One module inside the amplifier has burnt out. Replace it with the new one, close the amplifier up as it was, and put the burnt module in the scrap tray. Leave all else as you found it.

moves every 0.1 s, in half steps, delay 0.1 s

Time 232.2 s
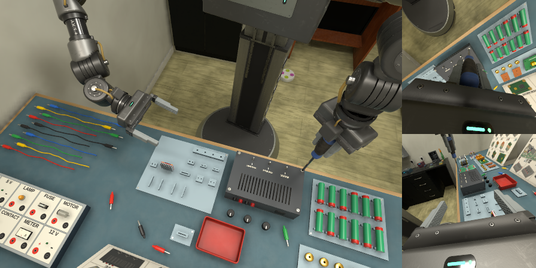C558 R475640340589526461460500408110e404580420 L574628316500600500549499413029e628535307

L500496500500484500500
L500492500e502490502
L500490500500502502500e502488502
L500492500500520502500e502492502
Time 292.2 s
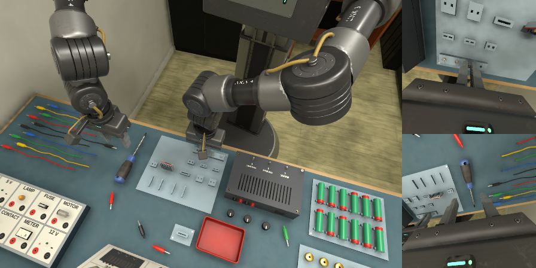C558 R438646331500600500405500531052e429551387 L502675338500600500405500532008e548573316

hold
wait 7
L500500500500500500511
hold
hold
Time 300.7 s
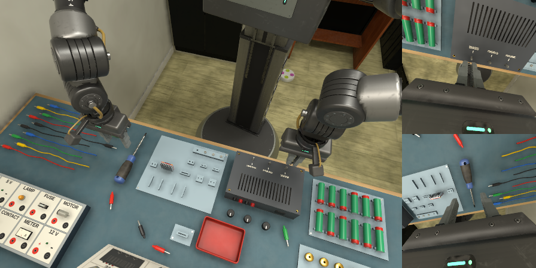C558 R438646331500600500405500531052e429551387 L563656319500600500405500532008e613556300

L441498519e432496496
L441500519e428496499
L442500517
L442500517
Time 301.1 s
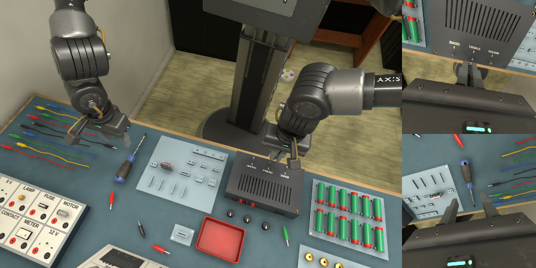C558 R438646331500600500405500531052e429550387 L551655323500600500405500532008e599556299

L442500515
L444500517
L446502516
L446502516
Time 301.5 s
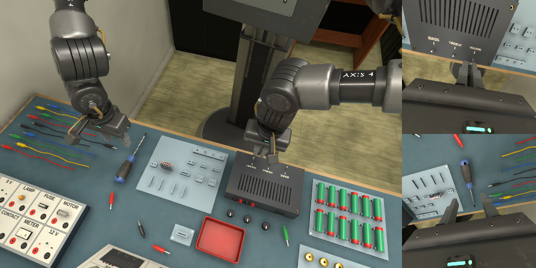C558 R438646331500600500405500531052e429550387 L540656326500600500405500532008e587556300

L444502515
L442502517
L444500517
L446500518e446496518
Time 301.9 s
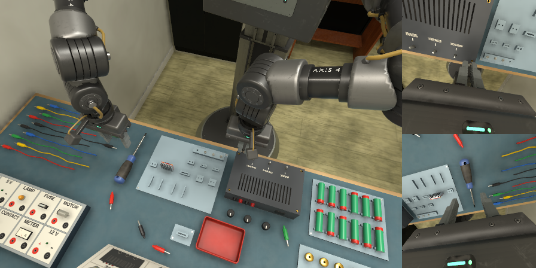C558 R438646331500600500405500531052e429550387 L530656329500600500405500532008e576557302

L446500516
L446500516
L444500515
L446502516
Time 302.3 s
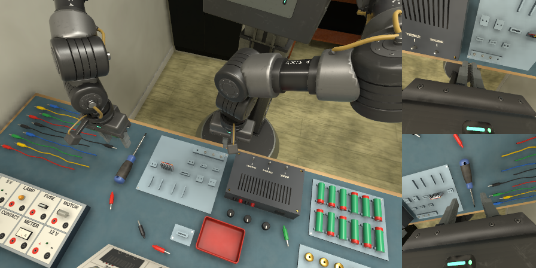C558 R438646331500600500405500531052e429551387 L518656333500600500405500532008e565557306

L446504516
L446502518
L445500520
L443498519
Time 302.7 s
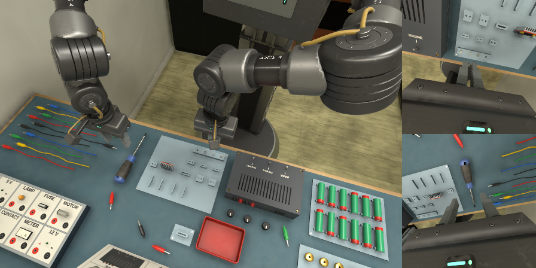C558 R438646331500600500405500531052e429551387 L507657337500600500405500532008e556559311

L444502517
L448508516
L461520509
L477534503
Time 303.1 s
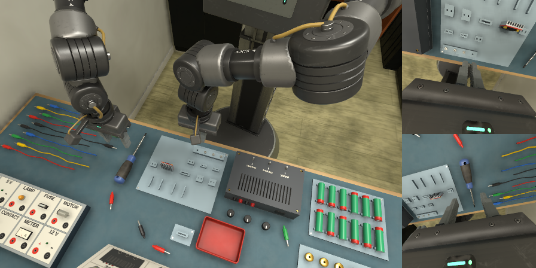C558 R438646331500600500405500531052e429551387 L496658340500600500405500532008e547560317

L492548503
L500554502
L504550502e493530505
L502540500
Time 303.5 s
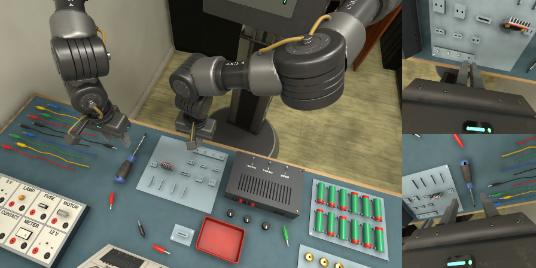C558 R438646331500600500405500531052e429551387 L495667341500600500405500532008e543567319

L500530500
L500522500
L502512500
hold
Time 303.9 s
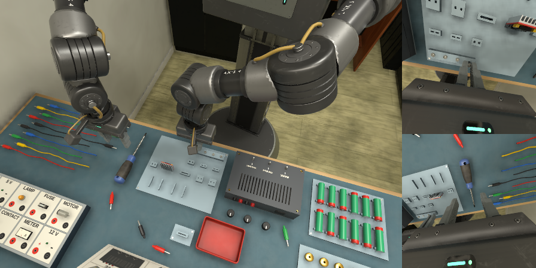C558 R438646331500600500405500531052e429551387 L495673341500600500405500532008e542571320

hold
hold
L500500500
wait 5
L498500500
L498504500
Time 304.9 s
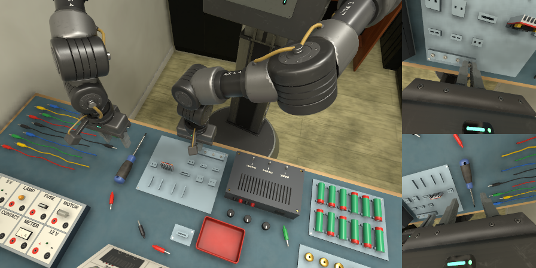C558 R438646331500600500405500531052e429551387 L495673341500600500405500532008e543571320

L498506500
L500508500
L500508498
L502510498
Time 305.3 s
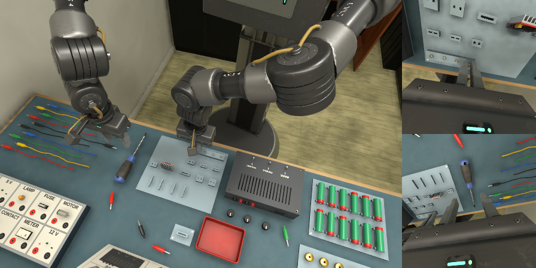C558 R438646331500600500405500531052e429551387 L495674340500600500405500532008e542572320

L502510500
hold
hold
L500500500
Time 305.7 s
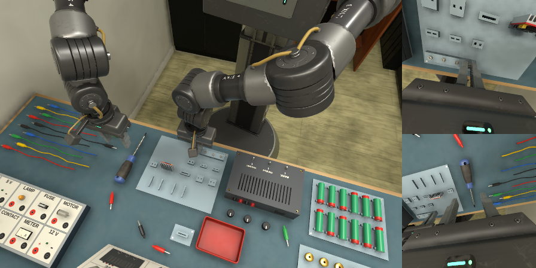C558 R438646331500600500405500531052e429551387 L495676340500600500405500532008e542574320

hold
hold
hold
hold
hold
hold
hold
L500500500500500500511
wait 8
L502500500
hold
hold
hold
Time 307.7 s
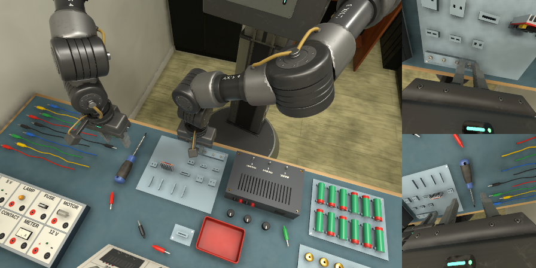C558 R438646331500600500405500531052e429551387 L495676340500600500405500532019e542574320

L500484500
L498466500
L500442500
R502498500500502500505 L504430500
R508498501500506500500 L512426499
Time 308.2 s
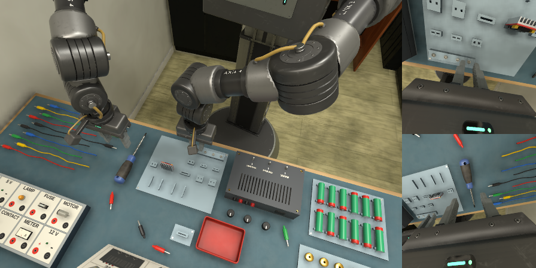C558 R438646331500600500405500531052e429551387 L495672340500600500405500532019e543569319

R518496500500514500506 L517430496500498500507
R528492499500522500500 L525438489500486500500
R536488498500528500504 L535450480500474500514
R540488499500532500500 L545462475500468498500
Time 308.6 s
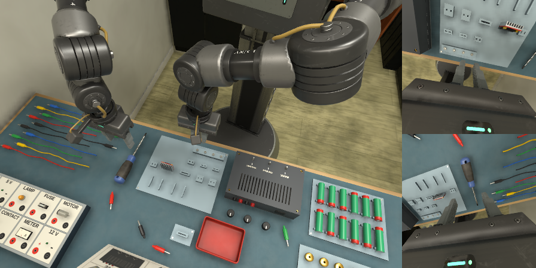C558 R441645331500600500408500539058e429551386 L498656339500600500404500528024e547560316

R542486499500532500504 L554470472500466498507e552474470
R542486499500532500500 L556472470500466500500
R542486501500532500504 L556472466500466500507
R544490501502532500500 L558476469500466500500
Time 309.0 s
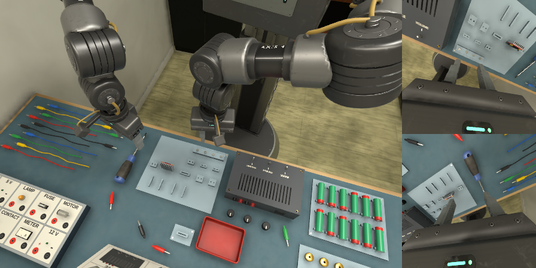C558 R449642330500600499419500558066e431550385 L508649334500600500400500506040e557555310

R542490499502532500500 L560476469500466498506e563474477
R549494496500532496500 L560476471500466498500e561470481
R555498495501532492504e520500486 L558476471500466500507e562474483
R557498493501530490500 L555478474500466500500
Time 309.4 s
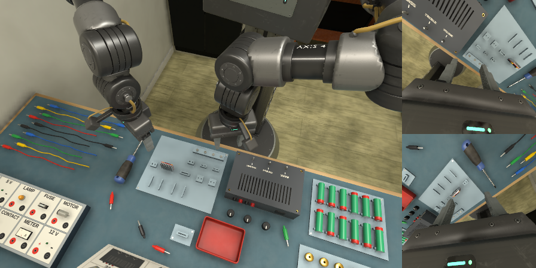C558 R457641330500600500432500573070e434551382 L518645328500600500401500486053e570551305

R555500493503530490500 L557486475502468500504
R560500489503530488500 L559490475506468503500
R564502488503530488504 L558494473507468507504
R566502488501530490500 L558498473509468509500
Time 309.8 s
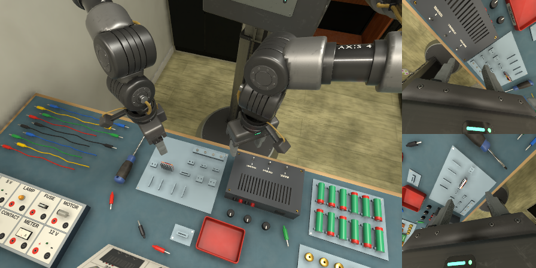C558 R469641328507600501451503587074e438552379 L530641322499600501408499461064e583549302

R568500488501530490500 L559500475509468509503
R566498490501532490500 L559500475509470509500
R563498492503530488504 L559500475509470509504
R561498491503530488500 L559500475509470509500e600508508
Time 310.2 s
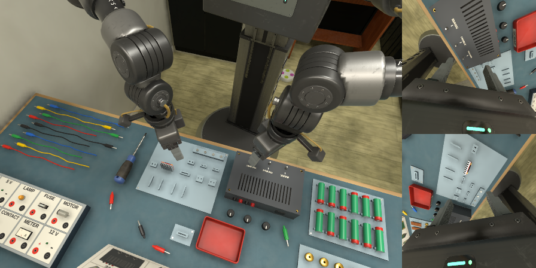C558 R482641325514599500471505596078e442556376 L542641317492599506419497442071e603551299

R563500492501530488500 L561500475509468509504
R563500492501530490500 L562502473509468509500
R559500493501532490504 L562502471509468509504
R559500493503530488500 L560502473509470509500
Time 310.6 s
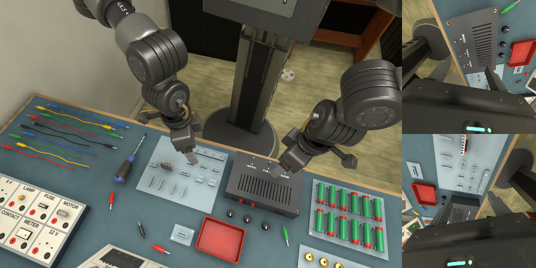C558 R495641324521598497492505600082e446560374 L553641311484598510433496426079e622554301

R559500493501530488500e513516492 L560500473509470509503
R559500491501530488500 L557500475509470509500
R558498489501530490504 L555498474507470509503
R553498492503526490500 L549500478507472509500
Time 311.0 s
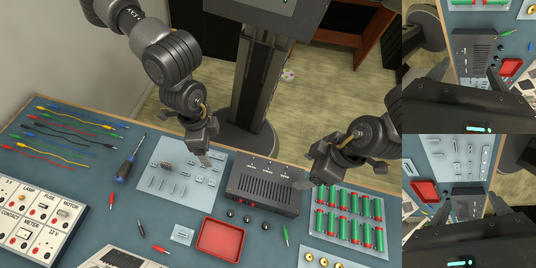C558 R506641322528596493513503599086e449564372 L565641305475596512451498413086e640557307

R545496493501522492500 L543502481505476507500
R533498494501518494500 L532502484505482505500
R523500495500512496500 L520498488503488504500
R510500497 L509498493
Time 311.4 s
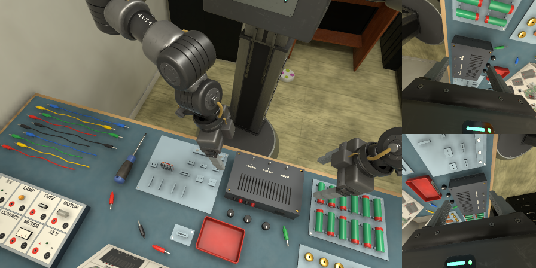C558 R516640320531594490529501596090e453567371 L574642301469594511466500406089e651559313

R504500498500502498500 L502498496500498500504
L500500500
hold
hold
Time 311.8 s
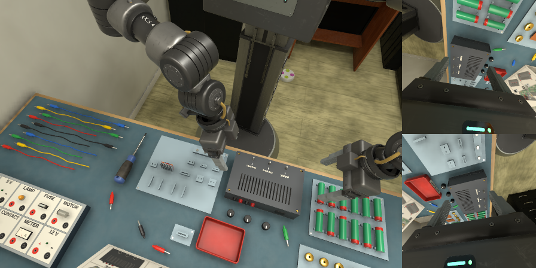C558 R517640319532594489532500595090e453568371 L575641300468594511468500405089e653559313

L500498500500500500504
L500498500500500500504
L498500500500500500504
hold
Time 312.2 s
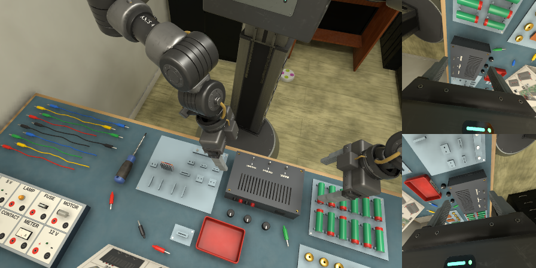C558 R517640319532594489532500595090e453568371 L575641300468594511468500405093e653559314

L500500500500500500497
hold
hold
L500500502500500500507
hold
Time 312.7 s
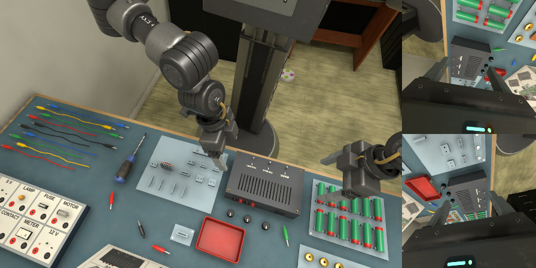C558 R517640319532594489532500595090e453567371 L575641300468594511468500405090e653559313

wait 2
R500504500e500502500 L500502500e500500500
R500516500e500514500 L500516500e500512500
R500534502e500532500 L500534500e502530502
R500548500e500548500 L500550500e500548500
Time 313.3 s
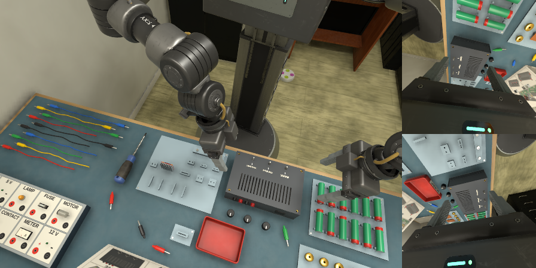C558 R517642319532594489532500595090e453568371 L575643300468594511468500405090e653560313

R500558500e500556500 L498558500e500556500
R500562500e500560500 L500562500e498558500
R500556500e500554500 L500554500e500552500
R500544500e500546500 L500544500e502546502
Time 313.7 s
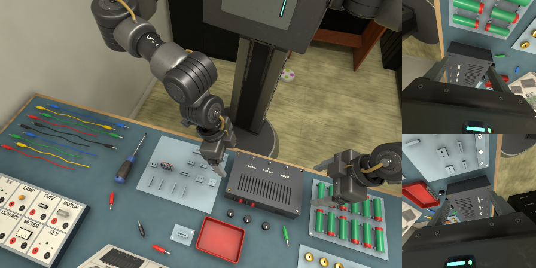C558 R517653319532594489532500595090e453579371 L575654300468594511468500405090e653570313

R500528500e500534500 L500528502e502538502
R500512502 L500514502
hold
hold
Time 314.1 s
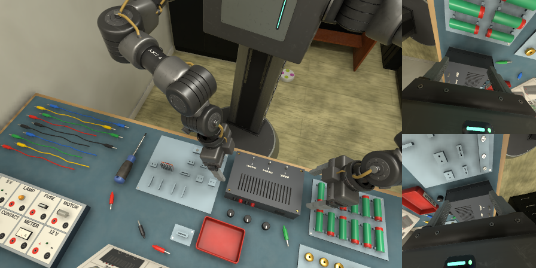C558 R517659319532594489532500595090e453586371 L575660300468594511468500405090e653578314

hold
hold
hold
hold
hold
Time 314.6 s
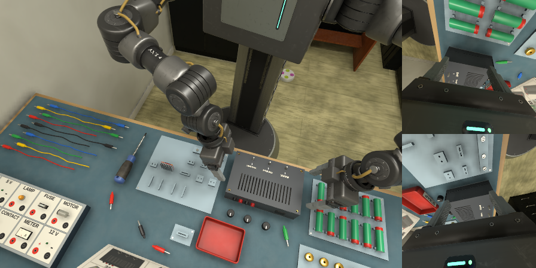C558 R517659319532594489532500595090e453586371 L575660300468594511468500405090e653578313

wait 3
R500506500 L500504500
R500512500 L500510500
R500522500 L500520500
R498528498 L500526500
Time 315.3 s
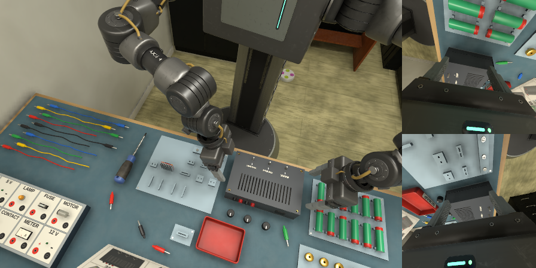C558 R517660319532594489532500595090e453587371 L575661300468594511468500405090e653578313

R500530498 L502528500
R500528498 L500526500
R504526500 L500524500
R504524498 L498520500
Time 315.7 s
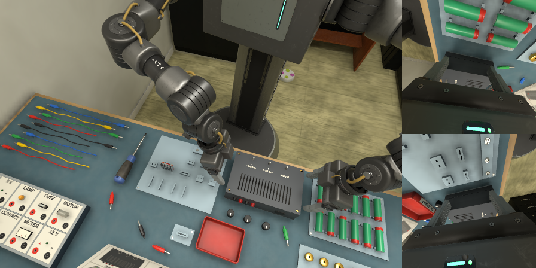C558 R517666319532594489532500595090e454590371 L575667300468594511468500405090e652580313

R504518498 L496514500
R502512500 L496508502
hold
hold
